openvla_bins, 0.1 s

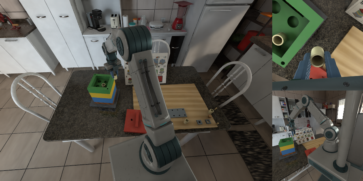R -159 -113 824, 0 63 77, 77 -50 41, 26. Base. Camera 838, 0 -64 -77

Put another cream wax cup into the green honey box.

113 127 130 128 128 128 0 128 128 128
